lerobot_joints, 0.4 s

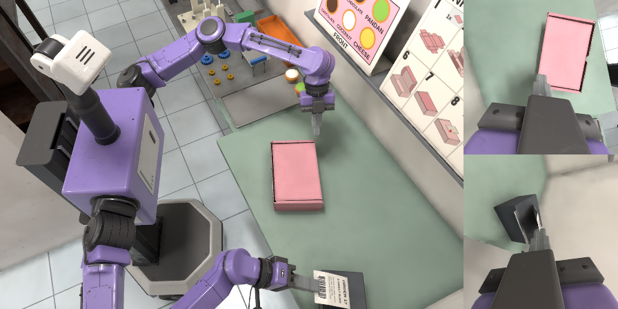R joints 132 88 43 132 -138 -64 3, 558 -361 139, 90 -15 -40, 40 -4 91, 0. L joints 110 26 72 63 -23 -88 -36, 629 87 162, 4 -46 -89, -100 4 -7, 0. Torso joints 680. Base. Camera 424 -507 1018, -6 52 -85, 100 -2 -8
{"right_j1.pos": 132.2, "right_j2.pos": 87.8, "right_j3.pos": 43.1, "right_j4.pos": 131.5, "right_j5.pos": -138.5, "right_j6.pos": -63.8, "right_j7.pos": 3.4, "right_grip.pos": 0, "left_j1.pos": 110.5, "left_j2.pos": 26.0, "left_j3.pos": 72.1, "left_j4.pos": 63.0, "left_j5.pos": -22.6, "left_j6.pos": -87.8, "left_j7.pos": -36.1, "left_grip.pos": 0, "t1.pos": 679.9, "forward.pos": 0.0, "left.pos": 0.0, "turn_left.pos": 0.0}

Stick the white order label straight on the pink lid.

{"right_j1.pos": 131.3, "right_j2.pos": 71.0, "right_j3.pos": 45.9, "right_j4.pos": 135.7, "right_j5.pos": -131.6, "right_j6.pos": -77.0, "right_j7.pos": 22.6, "right_grip.pos": 0, "left_j1.pos": 110.4, "left_j2.pos": 26.0, "left_j3.pos": 72.1, "left_j4.pos": 62.9, "left_j5.pos": -22.6, "left_j6.pos": -87.8, "left_j7.pos": -36.1, "left_grip.pos": 0, "t1.pos": 679.9, "forward.pos": 0.1, "left.pos": -0.1, "turn_left.pos": 0.0}
